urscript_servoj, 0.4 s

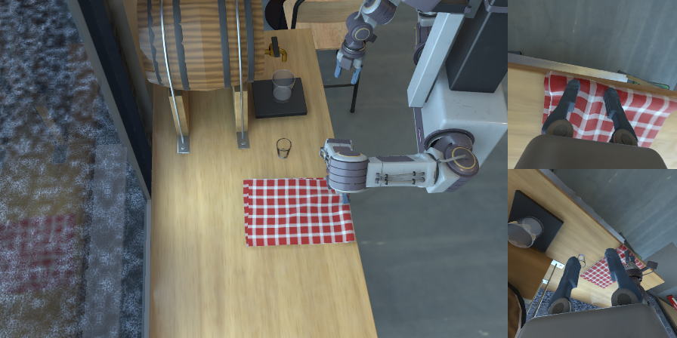R joints 168 24 35 138 30 -37 -53, 269 -150 265, 3 8 -100, -91 42 0, 37. L joints 102 16 45 117 44 -9 10, 241 115 26, -26 -3 -96, -11 99 -1, 36. Torso joints 559. Base. Camera 463 888 1391, 4 -52 -85, -100 -8 0
servoj([2.9304, 0.4258, 0.6151, 2.4128, 0.5291, -0.6451, -0.9235]) # right
rq_move(124) # right
servoj([1.7882, 0.2772, 0.7861, 2.0472, 0.7766, -0.1491, 0.1757]) # left
rq_move(128) # left
set_torso([0.559])
set_base([0.000, 0.000, 0.0000])

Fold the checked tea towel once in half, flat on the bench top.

servoj([1.9470, 0.3034, 0.8908, 2.0952, 0.8367, -0.2831, 0.3726]) # left
set_base([0.000, 0.000, 0.0001])
